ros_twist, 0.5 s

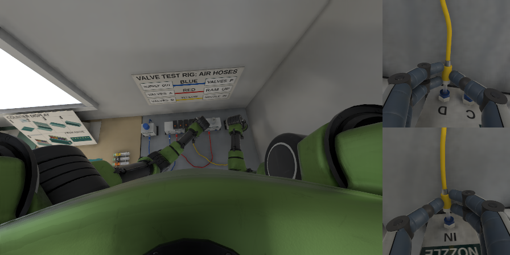R 373 -362 898, 0 0 -100, -1 100 0, 7, tips 0 -12 144, 12 12 146, -12 12 146. L 371 -37 897, -1 -8 -100, -2 100 -8, 7, tips 0 12 144, 12 -12 146, -12 -12 145. Base. Head -5 69. Camera 88 -6 1819, 36 -3 -93, -8 -100 0

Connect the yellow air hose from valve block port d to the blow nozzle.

right_twist: {linear: {x: 0.006, y: 0.001, z: -0.001}, angular: {x: 0.00, y: 0.00, z: 0.00}}
right_gripper: {position: 0.014}
right_thumb: {thumb_x: 0.000, thumb_y: -0.049, thumb_z: 0.021}
right_index: {index_x: 0.000, index_y: 0.047, index_z: 0.020}
right_middle: {middle_x: 0.000, middle_y: 0.046, middle_z: 0.018}
left_twist: {linear: {x: 0.004, y: 0.000, z: 0.001}, angular: {x: 0.00, y: 0.00, z: 0.00}}
left_gripper: {position: 0.013}
left_thumb: {thumb_x: 0.000, thumb_y: 0.046, thumb_z: 0.018}
left_index: {index_x: 0.000, index_y: -0.045, index_z: 0.018}
left_middle: {middle_x: 0.000, middle_y: -0.041, middle_z: 0.015}
cmd_vel: {linear: {x: 0.000, y: 0.000}, angular: {z: 0.000}}
head: {pan: 0.00, tilt: 0.00}
